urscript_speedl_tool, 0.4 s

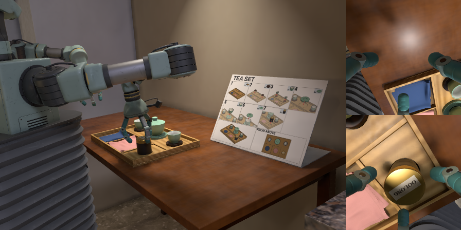R -143 361 1131, 13 99 1, -51 7 -86, 79, tips 0 -48 147, 41 24 147, -41 24 147. L -423 284 1532, 14 98 10, 64 -17 75, 75, tips 0 45 146, 39 -23 146, -39 -23 146. Base. Camera 442, -2 24 97, 100 7 0

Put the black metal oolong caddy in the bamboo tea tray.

speedl(in_tool([0.004, -0.003, -0.083, 0.00, 0.00, 0.00]), a=5) # right
rq_move(111) # right
set_thumb([0.000, 0.000, 0.000]) # right
set_index([0.000, 0.000, 0.000]) # right
set_middle([0.000, 0.000, 0.000]) # right
speedl(in_tool([0.000, 0.000, 0.000, 0.00, 0.00, 0.00]), a=5) # left
rq_move(119) # left
set_thumb([0.000, 0.000, 0.000]) # left
set_index([0.000, 0.000, 0.000]) # left
set_middle([0.000, 0.000, 0.000]) # left
set_base([0.000, 0.000, 0.000])
